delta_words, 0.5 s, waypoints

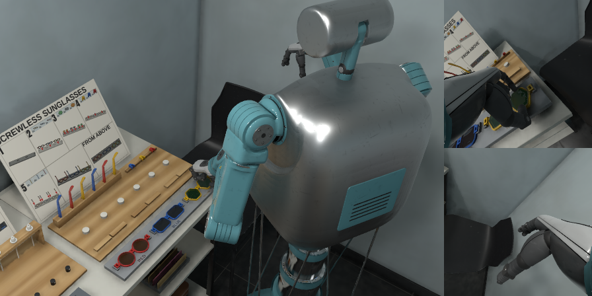R 314 955 1547, 0 100 0, -45 0 89, 96, tips 15 -12 123, 21 106 124, 4 106 125. L 22 1248 1267, 4 100 8, 84 1 -55, 24, tips 17 -20 106, 17 -73 108, 6 -44 65. Base. Camera 1264, 4 65 76, 100 -7 0

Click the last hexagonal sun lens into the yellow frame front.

R right 0 L down 1 tipaway 0 open 5t499504500i500497500m500500500 B500500500
